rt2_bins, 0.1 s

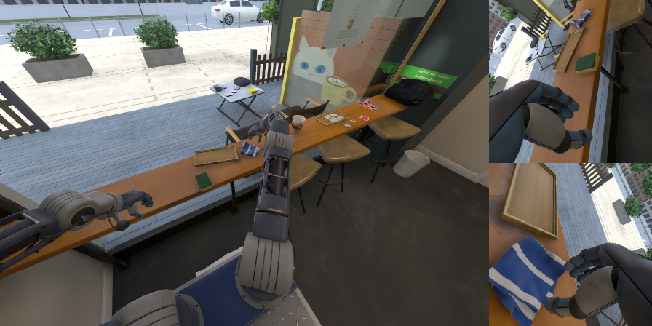R 818 -483 88, 4 -5 -100, 80 59 1, 42, tips 13 12 105, 18 67 106, 4 67 105, -11 67 102. L 540 132 197, 0 0 -100, -75 67 0, 28, tips 12 -19 104, 18 -60 105, 3 -59 105, -10 -60 102. Head -28 46. Camera 133 -39 713, 61 -33 -72, -48 -88 0

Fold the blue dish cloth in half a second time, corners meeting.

0 131 122 123 125 127 115 116 128 128 128 128 128 128 128 128 128 128 128 128 128 128 128 128 128 128 166 128 128 128 128 128 128 128 128 128 128 128 128 128 128
